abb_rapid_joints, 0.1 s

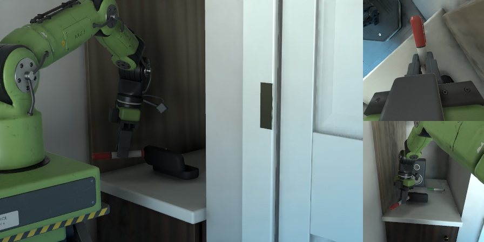R joints 68 67 5 63 -8 55 -121, 270 -447 73, 10 14 -99, 88 -48 2, 16. Torso joints 305. Camera -963 486 451, 72 -67 -19, -68 -73 -1
MoveAbsJ [67.8,66.8,4.5,63.2,-7.8,54.7,-120.9], vmax, fine, tool0;
g_MoveTo 15.6;
Set_torso [305.0];

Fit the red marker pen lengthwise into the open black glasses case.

MoveAbsJ [70.5,63.8,6.7,65.4,-5.9,54.1,-114.4], vmax, fine, tool0;
g_MoveTo 8.2;
